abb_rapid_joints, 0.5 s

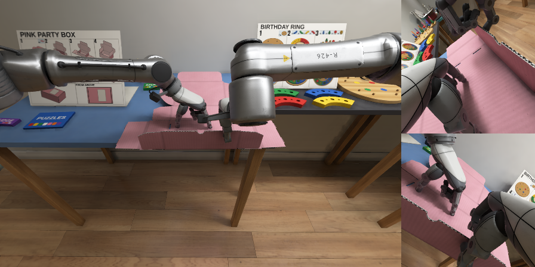R joints 95 54 -73 125 -123 88 -87, 542 -73 866, 19 0 -98, 98 1 19, 4, tips 15 22 122, 21 36 82, 7 47 81, -11 43 71. L joints 93 50 -84 102 116 -46 -26, 623 23 815, 0 -1 -100, -4 100 -1, 71, tips 9 9 132, 16 -109 135, 7 -47 81, -11 -43 72. Torso joints 500. Base. Head 0 41. Camera 138 0 1207, 75 0 -66, 0 -100 0
T_ROB_R: MoveAbsJ [95.3,54.0,-73.2,125.4,-122.8,88.0,-87.2], vmax, fine, tool0;
T_ROB_R: g_MoveTo 3.7;
T_ROB_R: Set_thumb [14.9,21.5,122.4];
T_ROB_R: Set_index [20.5,36.1,82.4];
T_ROB_R: Set_middle [6.6,46.9,80.7];
T_ROB_R: Set_ring [-11.2,43.3,71.4];
T_ROB_L: MoveAbsJ [93.0,50.5,-84.0,102.1,115.6,-45.9,-25.9], vmax, fine, tool0;
T_ROB_L: g_MoveTo 71.3;
T_ROB_L: Set_thumb [8.9,9.3,132.4];
T_ROB_L: Set_index [16.3,-109.1,135.2];
T_ROB_L: Set_middle [6.9,-47.3,80.6];
T_ROB_L: Set_ring [-11.0,-43.0,71.9];
Set_torso [500.2];
Set_base [0.0,0.0,0.0];
Set_head [-0.1,41.3];

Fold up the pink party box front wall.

T_ROB_R: MoveAbsJ [93.8,53.5,-74.2,118.9,-124.7,83.7,-91.9], vmax, fine, tool0;
T_ROB_R: g_MoveTo 3.0;
T_ROB_R: Set_thumb [14.8,21.8,122.3];
T_ROB_R: Set_middle [6.6,47.2,80.2];
T_ROB_L: MoveAbsJ [92.6,50.1,-84.6,101.9,115.3,-46.1,-26.0], vmax, fine, tool0;
T_ROB_L: g_MoveTo 56.3;
T_ROB_L: Set_thumb [9.5,5.9,133.1];
T_ROB_L: Set_index [18.2,-97.7,138.0];
T_ROB_L: Set_middle [7.1,-47.1,81.3];
T_ROB_L: Set_ring [-11.0,-43.1,72.0];
